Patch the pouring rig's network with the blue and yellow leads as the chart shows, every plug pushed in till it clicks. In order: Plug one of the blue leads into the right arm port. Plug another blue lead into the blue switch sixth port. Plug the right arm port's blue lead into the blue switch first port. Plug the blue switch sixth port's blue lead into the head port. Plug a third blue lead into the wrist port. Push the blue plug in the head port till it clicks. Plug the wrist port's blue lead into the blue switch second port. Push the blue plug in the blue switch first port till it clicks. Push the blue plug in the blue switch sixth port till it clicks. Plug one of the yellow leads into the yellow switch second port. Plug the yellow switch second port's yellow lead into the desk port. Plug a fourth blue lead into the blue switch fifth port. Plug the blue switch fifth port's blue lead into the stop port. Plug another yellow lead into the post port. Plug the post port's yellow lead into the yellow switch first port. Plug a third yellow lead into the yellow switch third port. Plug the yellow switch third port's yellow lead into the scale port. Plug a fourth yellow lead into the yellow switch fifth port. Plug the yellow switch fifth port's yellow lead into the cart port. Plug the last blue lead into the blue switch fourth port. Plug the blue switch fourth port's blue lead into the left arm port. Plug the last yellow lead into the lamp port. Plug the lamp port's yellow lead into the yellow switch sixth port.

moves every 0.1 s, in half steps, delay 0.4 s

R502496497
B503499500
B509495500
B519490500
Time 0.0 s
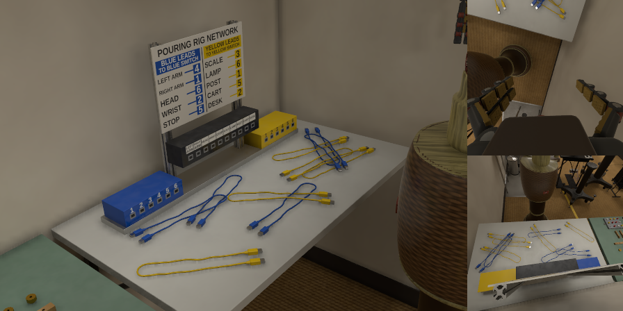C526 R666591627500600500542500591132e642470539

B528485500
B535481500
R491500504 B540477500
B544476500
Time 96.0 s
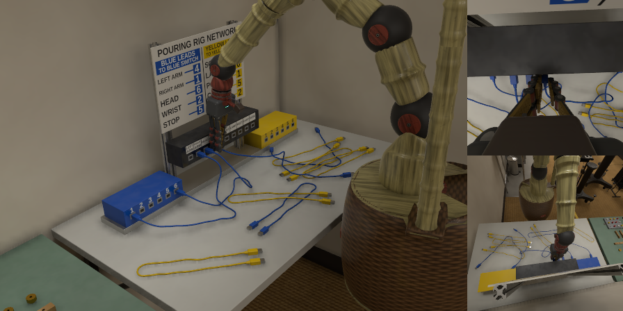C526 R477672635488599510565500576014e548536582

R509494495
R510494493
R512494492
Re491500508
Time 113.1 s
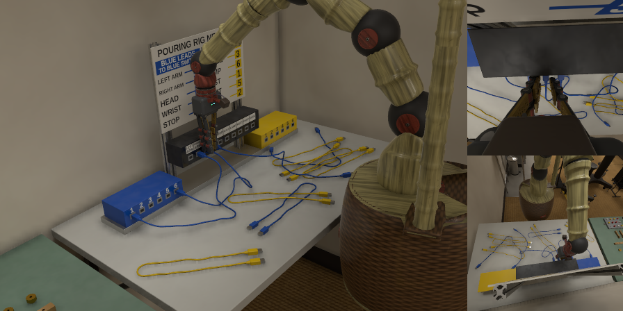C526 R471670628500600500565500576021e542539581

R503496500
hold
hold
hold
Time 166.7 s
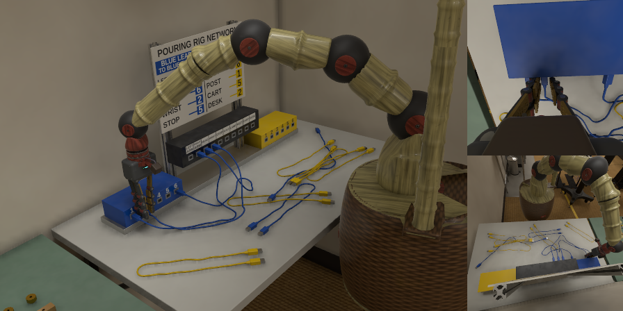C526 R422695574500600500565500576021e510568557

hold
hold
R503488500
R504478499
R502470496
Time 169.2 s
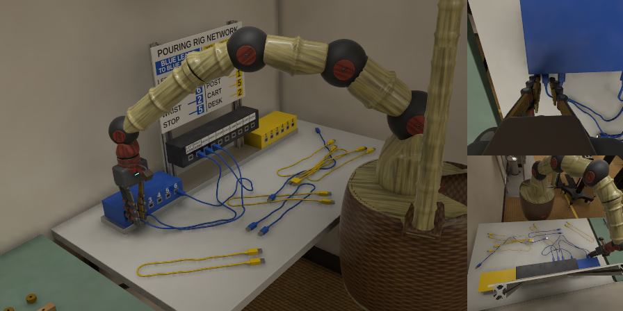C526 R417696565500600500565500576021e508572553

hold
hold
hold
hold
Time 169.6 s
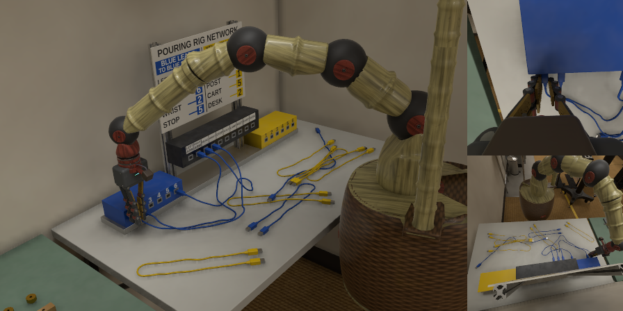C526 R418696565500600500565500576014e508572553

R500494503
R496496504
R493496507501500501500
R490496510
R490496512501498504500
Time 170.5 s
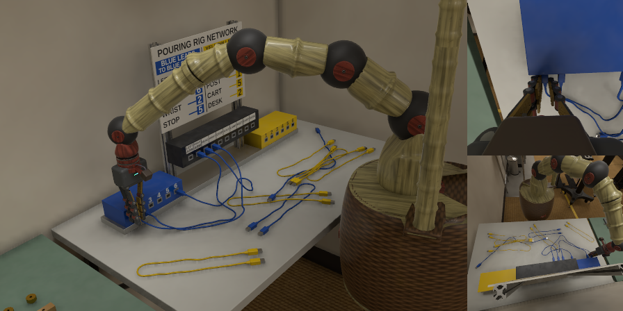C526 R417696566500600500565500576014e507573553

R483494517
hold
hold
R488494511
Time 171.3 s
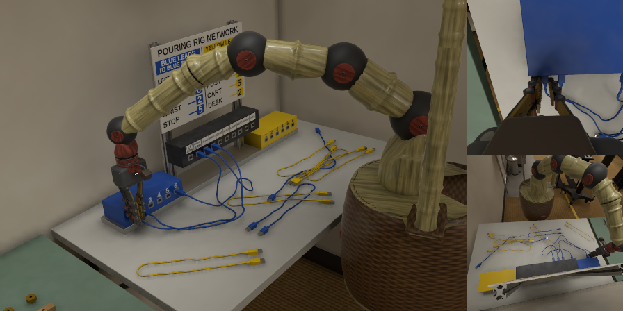C526 R417696566501600500564500576014e506575553

hold
R503492503
R498492504501502501514
R498492504501502501507
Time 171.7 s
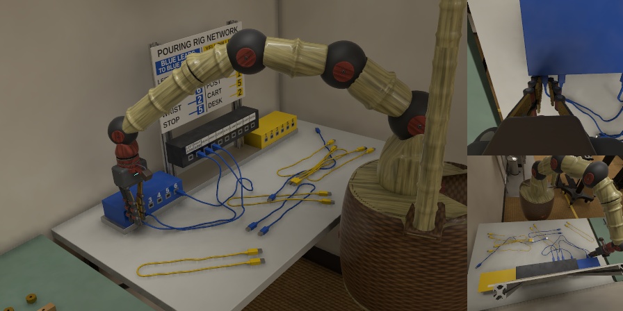C526 R417696566500600499565500576014e507573553

hold
hold
hold
hold
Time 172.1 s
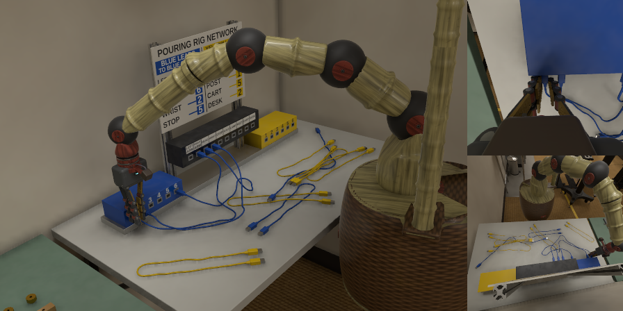C526 R417696566501600499565500576014e507573553

hold
hold
R506482500
R508468503
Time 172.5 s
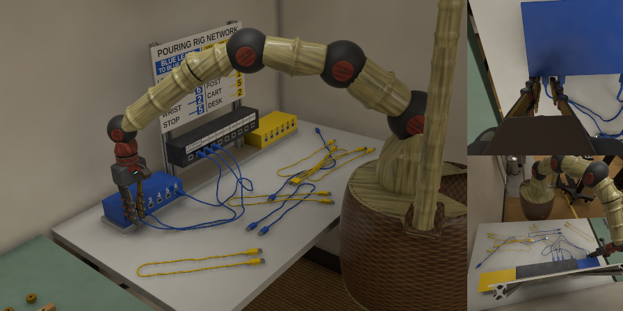C526 R416696566500600500565500576021e507573553

R521458513
R538462525
R547474538
R547484546
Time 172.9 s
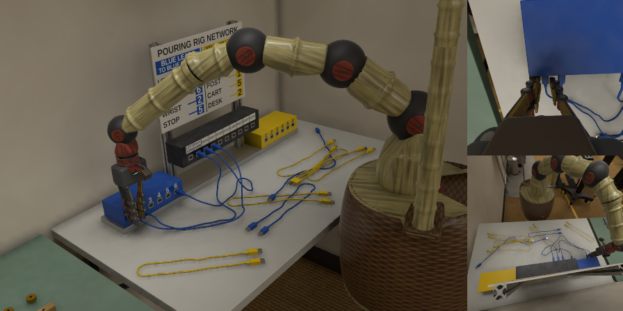C526 R417695566500600500565500576021e507572553

R548494551
R547494549
R547494549
R550496549
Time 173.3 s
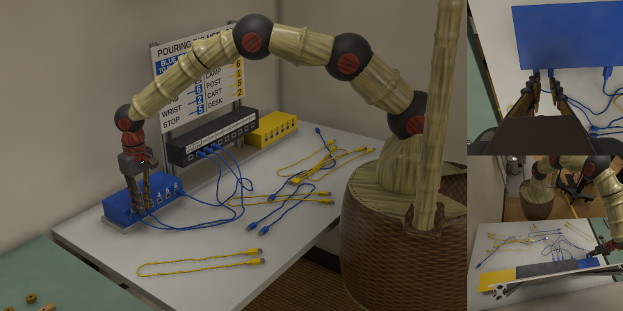C526 R422688570499600500565501576021e512564555

R550498552
R548498551
R548502551
R547504549
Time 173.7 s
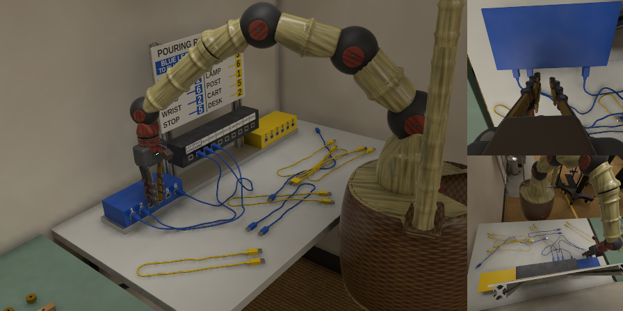C526 R431688581499600500565501576021e517559560

R543514548
R533524540
R521532525
R508528512
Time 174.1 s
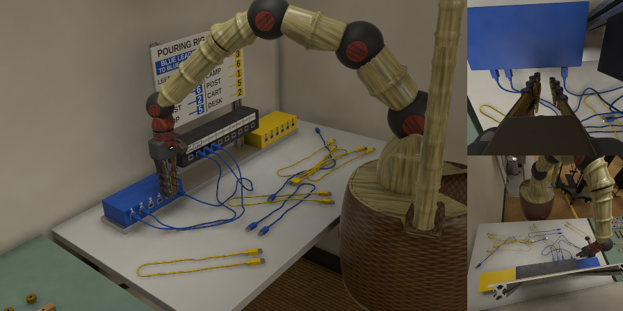C526 R441688591499600500565501576021e522555566

R503516503
hold
hold
hold
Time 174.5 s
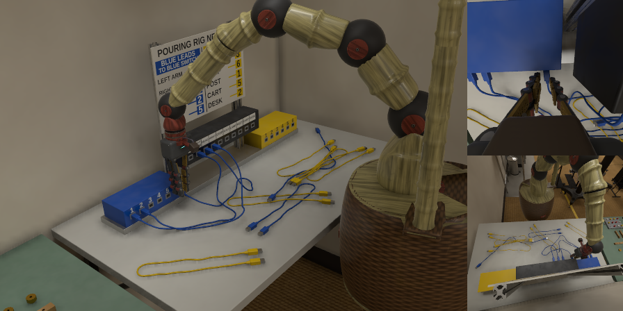C526 R447693599500600499565501576021e523556570

R504496502500500500487
hold
hold
hold
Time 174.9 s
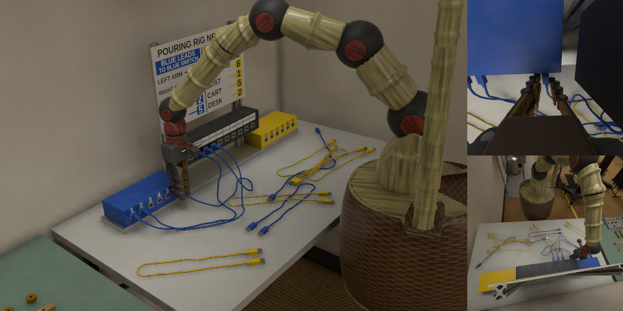C526 R447696599500600500565500576021e522558571

hold
hold
hold
hold
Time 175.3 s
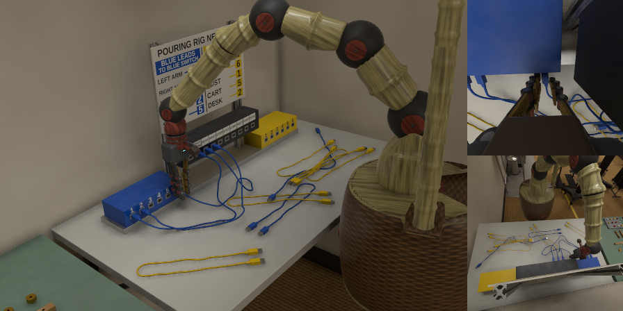C526 R447696599500600500565500576021e522558571

hold
hold
hold
hold
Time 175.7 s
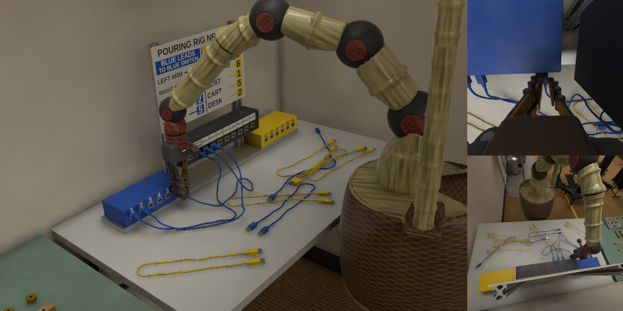C526 R447696599500600500565500576014e522558571

hold
R500496503501500501500
R498496504
R496496507
R491496511
R487496512503500503500
R485496514
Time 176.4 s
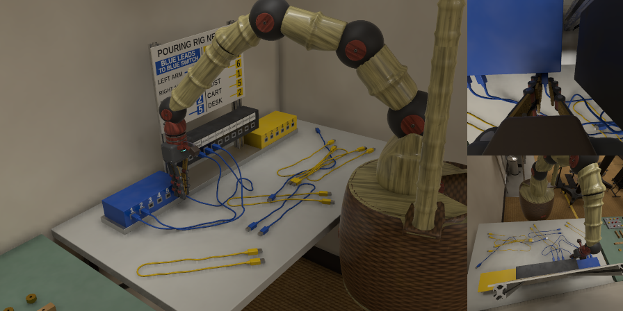C526 R447696599500600500565500576014e522558571

R484496515
R484496515
R484496515501500504500
hold
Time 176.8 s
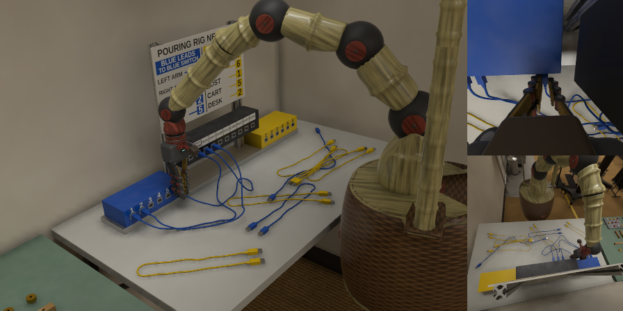C526 R447696600500600500565500576014e522559571

R484496515
hold
hold
hold
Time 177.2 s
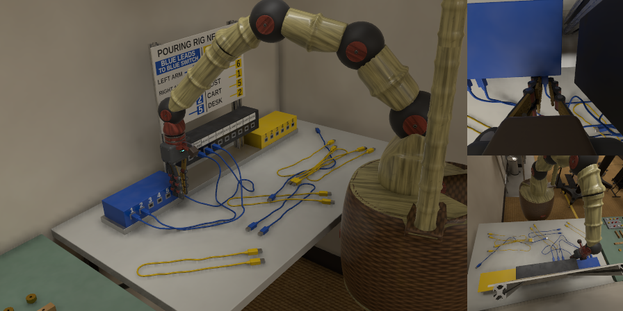C526 R446696600499600501565499576014e521559571

hold
R491494511
R496494507499500501500
R501494501497498500500
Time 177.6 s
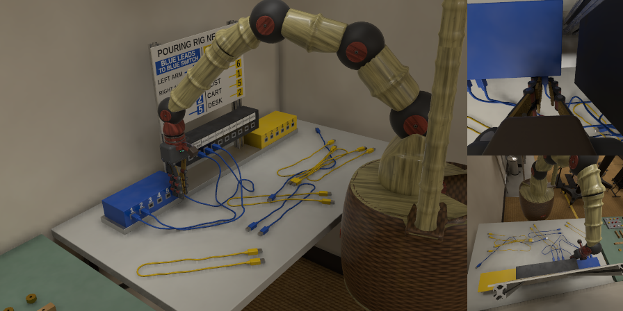C526 R446696600499600502565499576014e521560571

R506494497
R507494496
hold
hold
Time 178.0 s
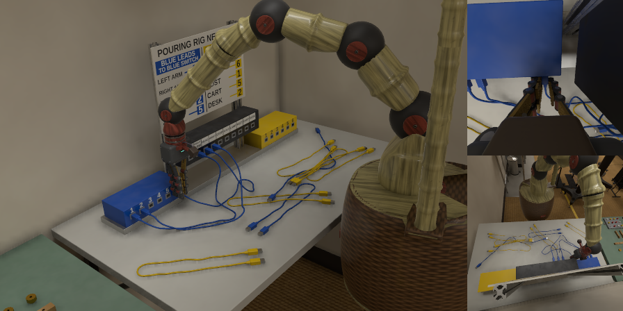C526 R446696600499600502566499575014e521559571

R504494502
R503496503499500499514
R501496501499500499507
R501496501
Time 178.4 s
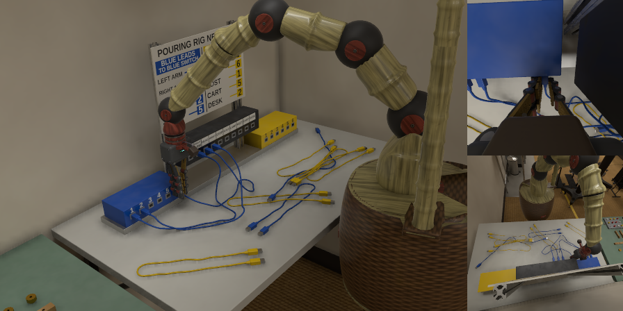C526 R446696600499600501565500576014e522558571

hold
hold
R501496501
hold
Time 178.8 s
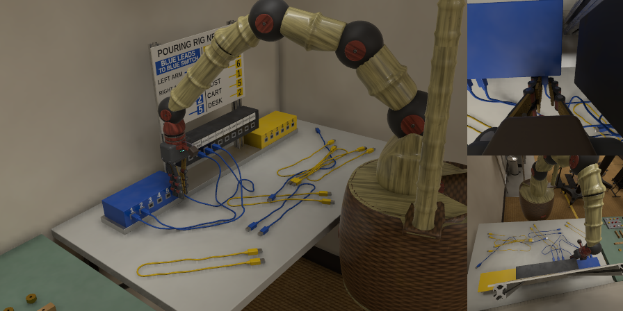C526 R446696600499600501565500576014e522558571

hold
R504496499
R507496496
R509496495
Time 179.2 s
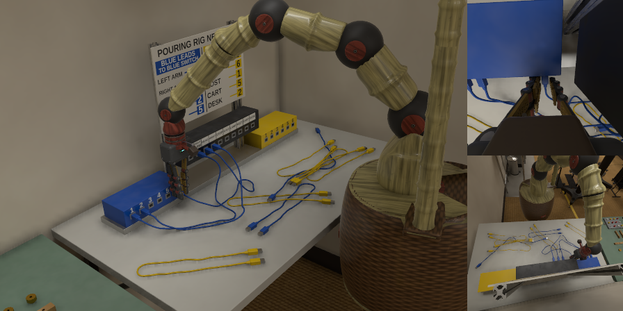C526 R446696600499600501565500576021e522558571

hold
hold
R504496502499500499487
hold
R501498501499500501500
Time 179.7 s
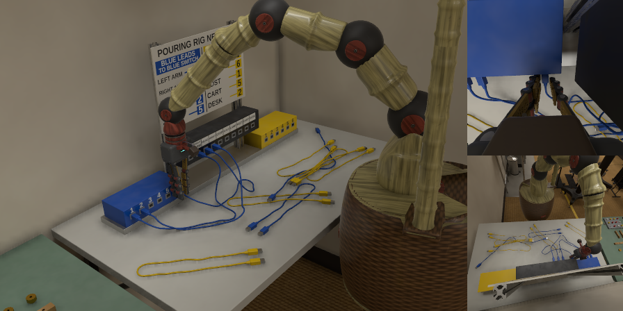C526 R447696600500600501565500576021e522558571

hold
R503496500
hold
hold
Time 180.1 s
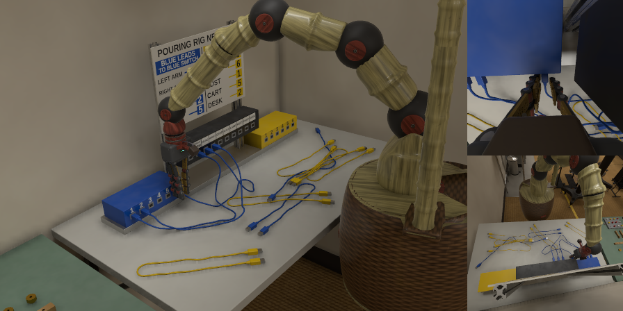C526 R447696600500600500565500576021e522558571

hold
hold
hold
hold
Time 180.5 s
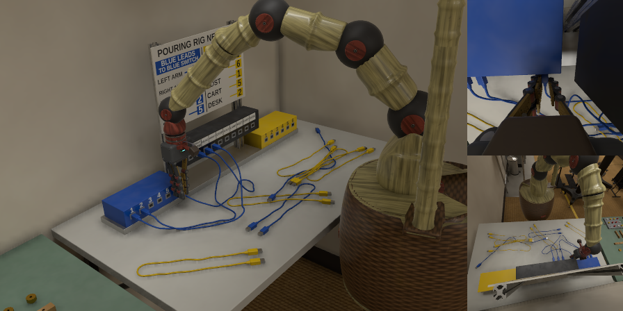C526 R447696600500600500565500576014e522558571

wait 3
R501496501
R500496503501500501500
R497496506
R494496508
R490496512503500503500
R488496514
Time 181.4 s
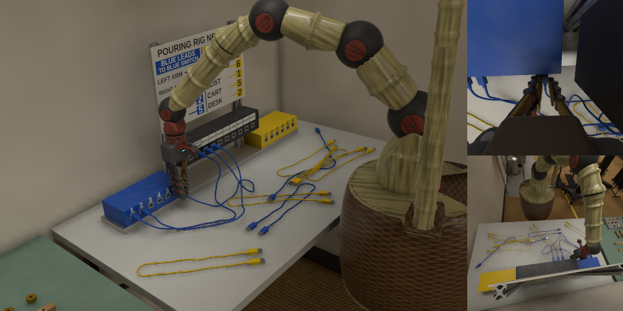C526 R447696600500600500565500576014e522558571

R487496515
R485496517
hold
hold
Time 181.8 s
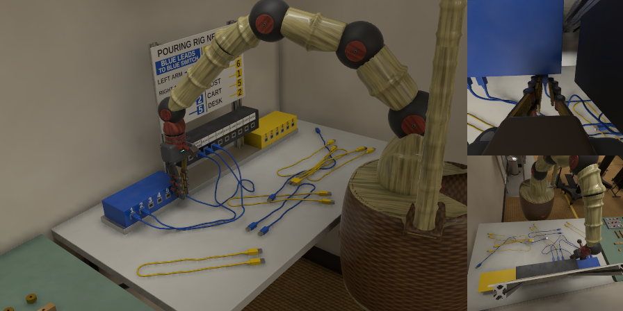C526 R447696600500600500565500576014e522559571

R490496510
R497496506
R501496501501500504500
R506494497500500500500
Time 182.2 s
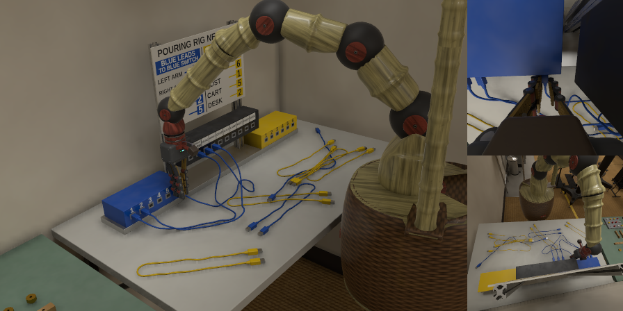C526 R447696600501600500565500576014e521560572

R507494499
hold
hold
R503494500
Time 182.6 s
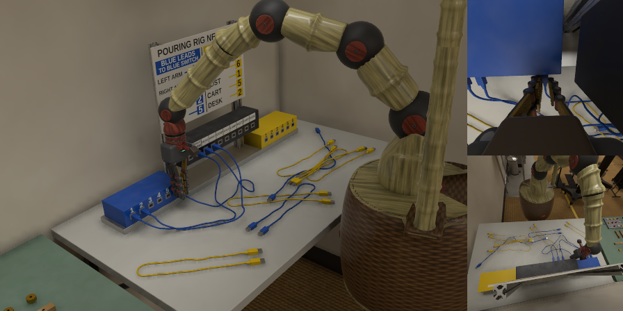C526 R447696600500600500565500576014e522559571

R501494501500502500515
R501494501500500503507
R501496501500500503500
hold
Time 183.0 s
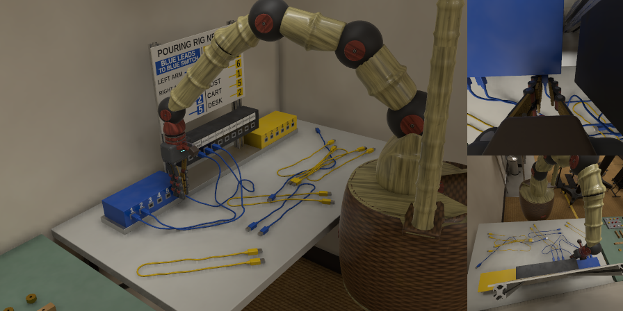C526 R447696600500600500565500576014e522558571

hold
hold
hold
hold
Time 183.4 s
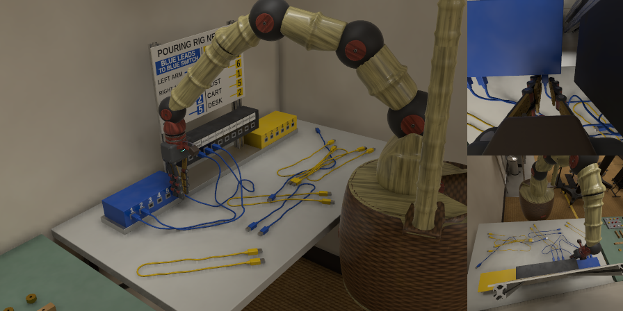C526 R446696600499600500565500576020e522558571

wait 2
R504476499
R511456495
R534440490500504500500
R561442483500508500500
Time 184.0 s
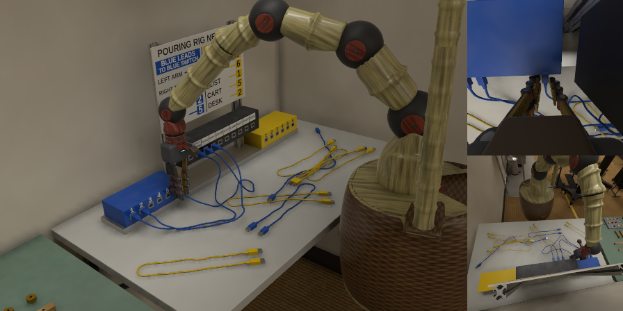C526 R446696600499600500565500576021e522558571

R578450481500514500500
R590464481499516499500
R594480488499520499500
R595490498499522499500
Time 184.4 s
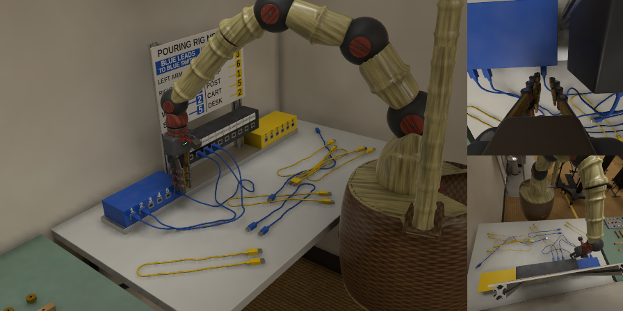C526 R451688598499600500566500575021e526552569

R593494511500524497500
R593494522500524497500
R591494532499524499500
R590496539499524499500
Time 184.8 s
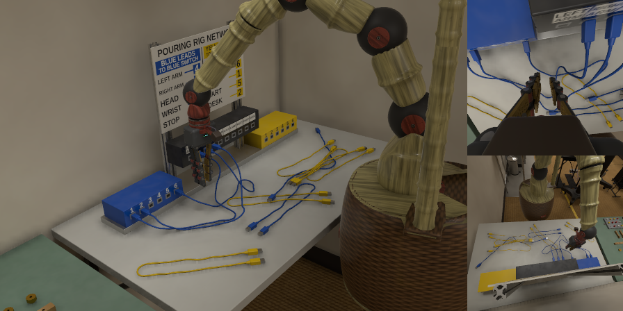C526 R468682595499600500575501566021e538540566

R585496546500524500500
R584494550501522499500
R584496553500522497500
R582496554500524497500
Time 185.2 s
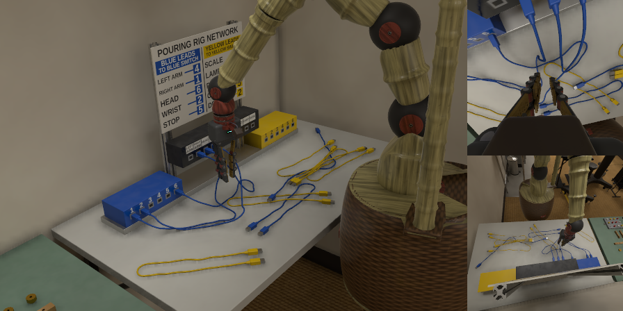C526 R487681600499600500585501552021e548534568

R581498559501524499500
R579498560501524499500
R576498560501524499500
R576498560501524499500
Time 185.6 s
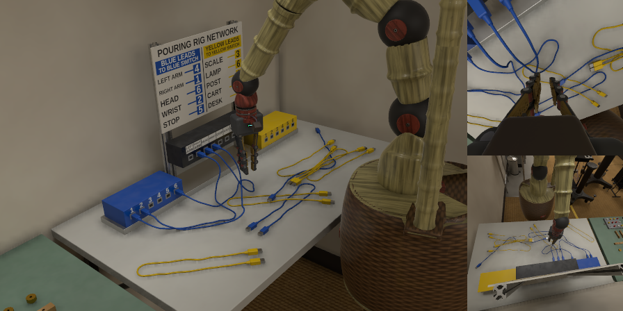C526 R503681611499600500593501538021e557530572

R575498561501524499500
R573496563501526499500
R569496564501526499500
R569498564501528499500
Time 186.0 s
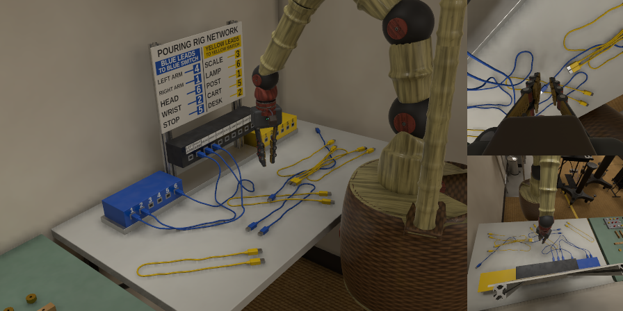C526 R519681623499600500598501521021e565529578

R568500565501528499500
R569500567501528499500
R566502567501526499500
R565504568501526499500
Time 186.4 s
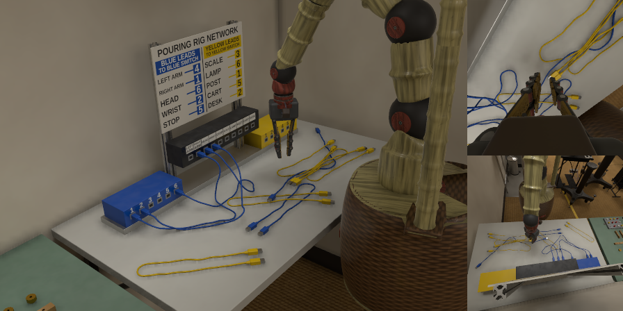C526 R534681636499600500600501503021e572529584

R563504567501528499500
R562504571501528499500
R562504571501526499500
R560506572501524499500
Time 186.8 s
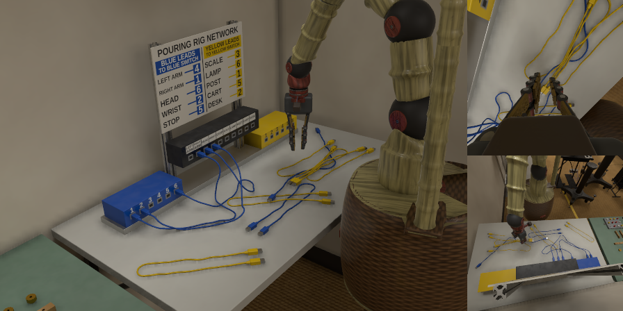C526 R547682650499600500599501484021e578531591

R559508571501524499500
R559510571503524497500
R558514569503522497500
R558518569501520499500
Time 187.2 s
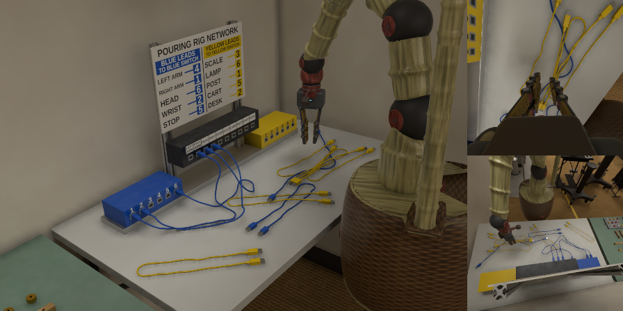C526 R560684665499600500594501465021e583534600

R556528568501520499500
R552534564501518499500
R540530551501514499500
R526520536503510500500
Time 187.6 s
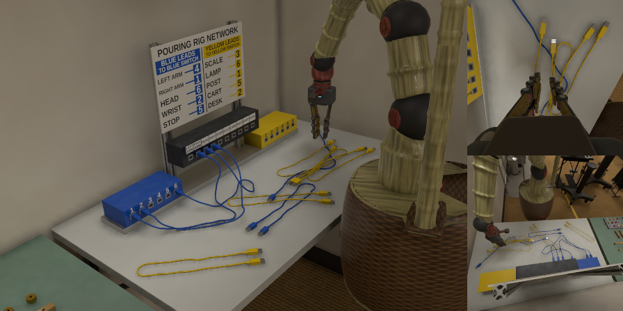C526 R572687680500600500587500450021e588540609

R514508517
hold
hold
hold
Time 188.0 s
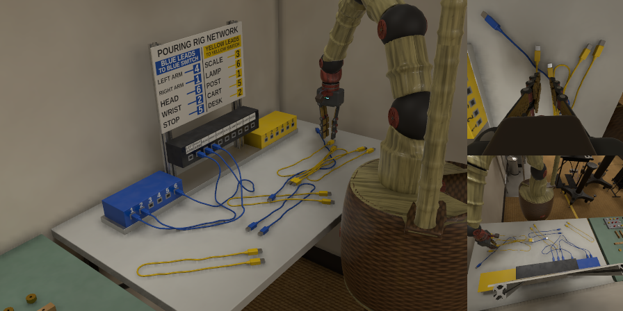C526 R581694693500600499580499440021e593549619

hold
hold
hold
R500496497
